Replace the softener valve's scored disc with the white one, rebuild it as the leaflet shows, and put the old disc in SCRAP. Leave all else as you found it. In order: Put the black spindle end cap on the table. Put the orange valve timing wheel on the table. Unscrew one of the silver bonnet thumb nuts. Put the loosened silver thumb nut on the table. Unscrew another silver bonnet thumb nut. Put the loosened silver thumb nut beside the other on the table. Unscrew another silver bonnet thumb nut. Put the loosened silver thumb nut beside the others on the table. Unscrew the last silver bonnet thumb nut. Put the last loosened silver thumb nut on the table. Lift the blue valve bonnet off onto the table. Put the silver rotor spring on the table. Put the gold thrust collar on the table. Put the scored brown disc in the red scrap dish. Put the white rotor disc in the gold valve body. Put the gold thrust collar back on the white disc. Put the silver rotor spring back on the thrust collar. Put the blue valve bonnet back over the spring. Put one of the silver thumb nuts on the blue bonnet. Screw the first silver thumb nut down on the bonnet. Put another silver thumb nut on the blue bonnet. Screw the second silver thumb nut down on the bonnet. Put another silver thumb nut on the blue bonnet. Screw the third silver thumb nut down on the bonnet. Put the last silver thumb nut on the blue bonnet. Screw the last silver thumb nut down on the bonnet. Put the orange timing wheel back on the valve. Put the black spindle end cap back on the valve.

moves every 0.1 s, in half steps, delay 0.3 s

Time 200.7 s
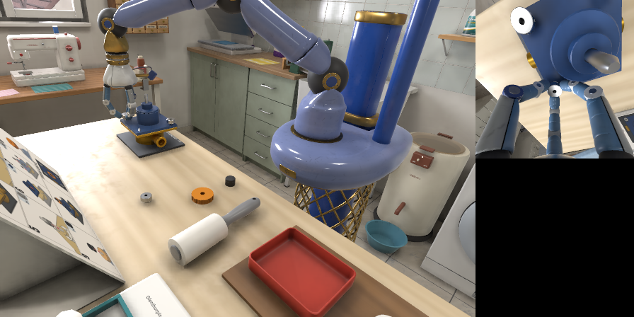C529 R418581461501600501480501402019t500482646i515509647m485508646e497496461

Rt500503499i496497498m504498498
Rt500499500i501500500m499500500
Rt500499500i501500500m499501500
Rt500498500i501501500m499501500
R500498500t500498500i502501500m498501500
Rt500496500i503502500m497502500
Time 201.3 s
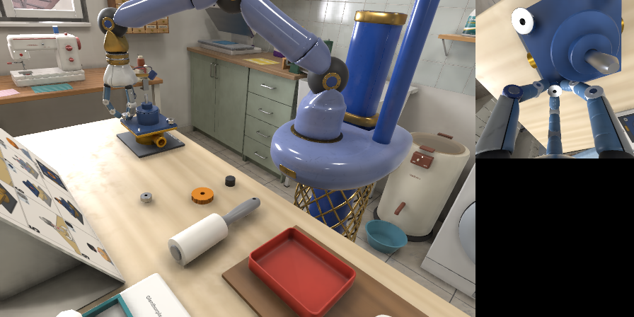C529 R418580461500600501480501402023t500481647i516510647m483509647e497495461

Rt500497500
Ri503501500
Rt500499500
R500500500500508500500i501500499
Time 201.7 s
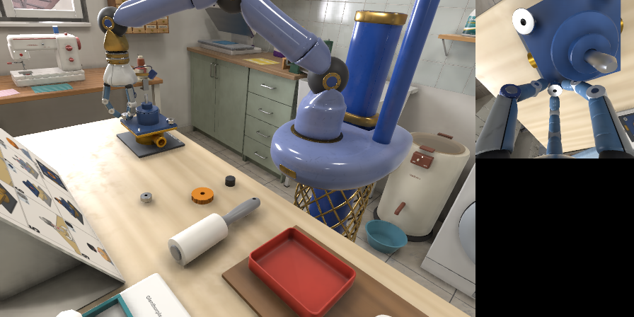C529 R418580461500600501480501402029t500477647i519512647m480511647e497496461

R500500500500546500500
R500502500500588500500
R501502498499608502500
R501502498500604500500
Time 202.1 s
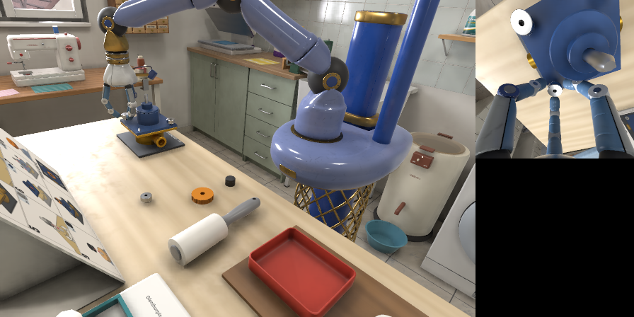C529 R418580461501600501466501406031t500476647i520512646m480512647e497496460

R502500501500566500500
hold
hold
R498498499500500500500
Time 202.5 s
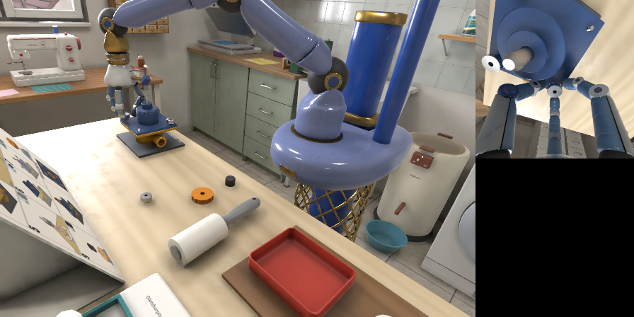C529 R419581461501600500415501448031t500476647i520512646m480512647e497495457

hold
R500500500
Rt500503500i498499500m503499500
Rt500505500i497497500m505498500
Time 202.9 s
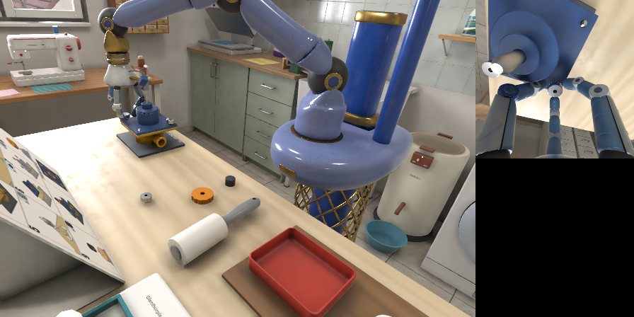C529 R418581461501600500414501450031t500476647i520512646m480512647e497495457

Rt500505500i497497500
Rt500505500i496497500m505497500
Rt500505500i496498500m505497500
Rt500500499i498499501m500499500
Rt500505497i495497497m506496496
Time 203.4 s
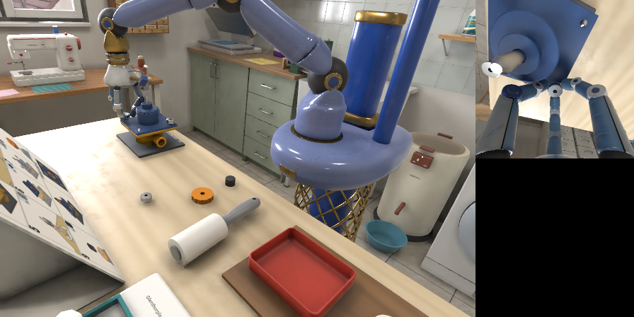C529 R418581461501600500414501449022t500482647i517509647m484510648e497495457

Rt500509496i489494494m512492493
R500500500500492500500t500513494i485492491m516490490
R500498500500454500500i486492492m516491491
R500496500500412500500t500508496i491495495m511494494
R500496500500392500500t500509496i491494495m512494494
R500496500500396500500t500510496i490492494m513493493
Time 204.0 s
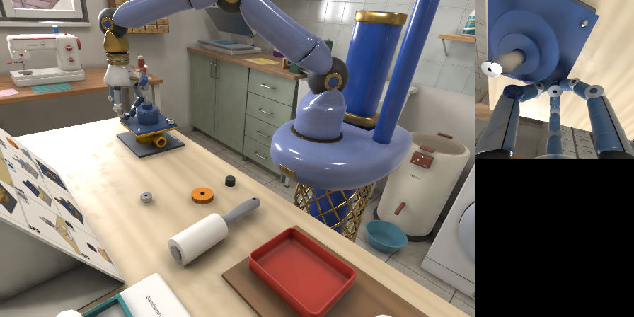C529 R418581461501600500417501444019t500483646i515509646m485509646e497496457

R502496501500434500500t500511495i488491493m515492492
Rt500512495
R501496498500496500500
hold
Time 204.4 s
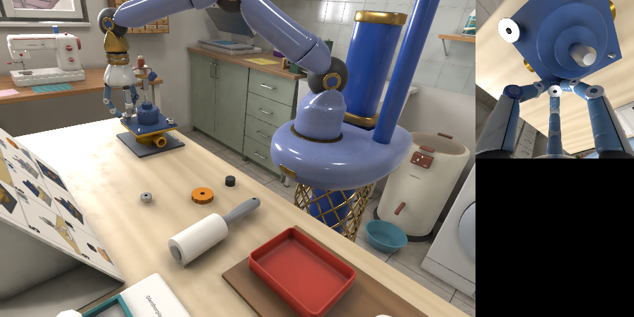C529 R418581461500600501475501403019t500483646i515509646m485509646e497496461

hold
Rt500506497i493496496m508496496
R502496501t500501500i500501500m501500500
Rt500499500i501501500m499500500
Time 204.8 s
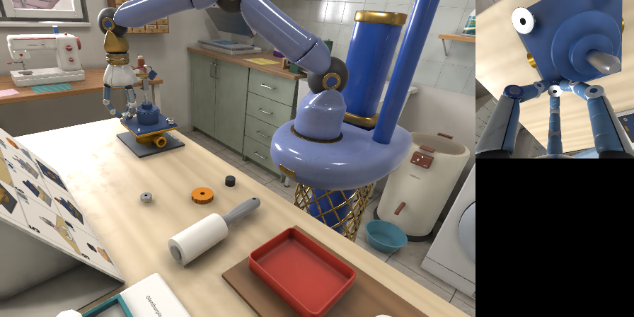C529 R418581461500600501480501402019t500483647i515509646m485509646e497496461

Rt500498500i501501500m499501500
Rt500498499i502501499m499501499
Rt500497500i503501500m498501500
Rt500497500m497502499
Rt500497500m497501500
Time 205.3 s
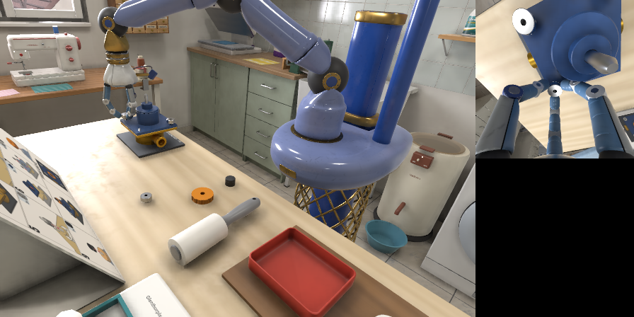C529 R419580461500600501480501402024t500480647i517510646m482510647e497495461

hold
Ri501501500
R500500500500526500500
R500502500500570500500i501501500
R498502499500600500500
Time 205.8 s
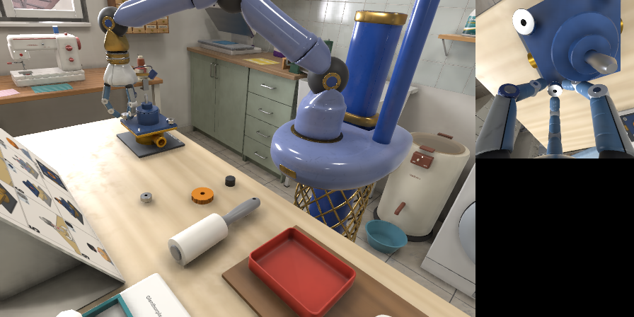C529 R419580461500600501480501402030t500477646i519511646m480512646e497495461

R500502500500610500500
R500500500500588500500
R500500500500544500500
R500500500
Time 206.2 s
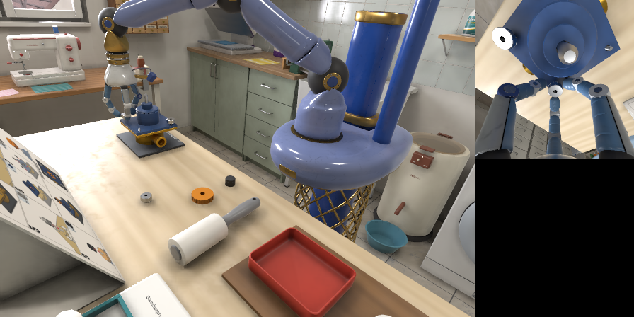C529 R418580461501600500432501426031t500476646i520512646m479512647e497496458

hold
hold
Rt500505500i497498500m504498500
hold
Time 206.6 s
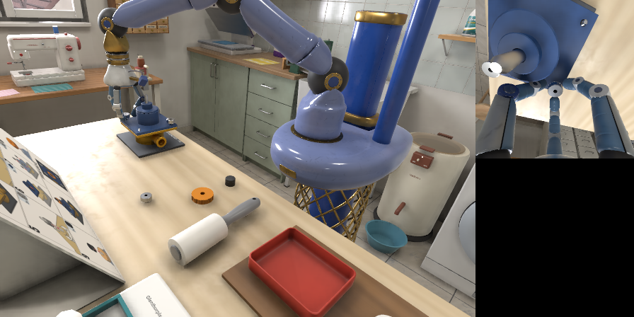C529 R418581461501600500414501450031t500476646i520512646m479512647e496496457

Rm504498500
Rt500505500i497498500m504498500
Ri497498500m505498500
Rt500499500i497498501m501500500
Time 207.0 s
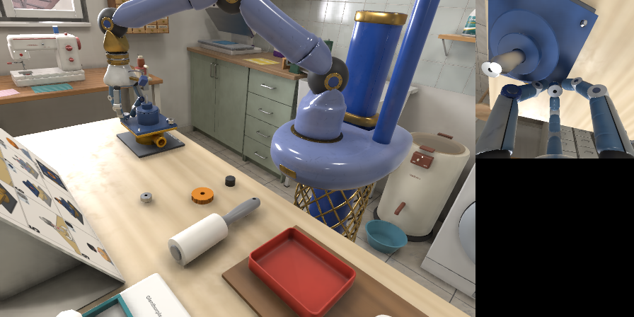C529 R418581461501600500414501449023t500481647i517510646m483510647e496496457

R500500500500474500500t500503499i497498499m504497498
R500498500500430500500t500508496i492495495m510494494
R502498501500400500500t500513494i487492492m516491491
R500496500500390500500t500513494i487492492m517492491
R500496500500414500500
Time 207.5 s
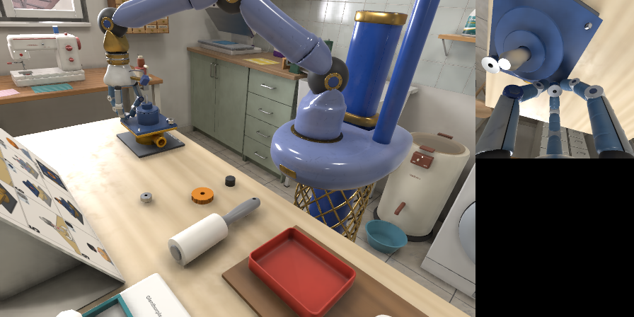C529 R418580461501600500428501430020t500482647i516510647m483509647e497496458

R500496500500458500500
hold
hold
hold
